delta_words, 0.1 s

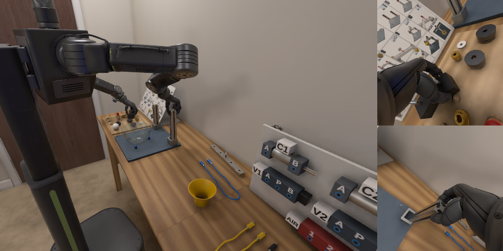R -77 381 936, 0 100 0, 86 0 52, 24, tips 14 19 104, 19 57 105, 5 56 105, -8 36 47, -18 35 43. L -429 559 1334, 0 100 0, -100 0 -6, 40, tips 13 -9 105, 20 -61 106, 5 -63 105, -8 -34 55, -18 -33 50. Base. Camera 590, 1 44 90, 100 -2 0

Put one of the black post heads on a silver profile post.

R left 9 down 2 away 21 ccw 1 close 15t502523492i499487496m500490496r500499500l500500500 L left 1 up 1 close 17t501480497i499507498m500508498r500500497l500500498 B500500500
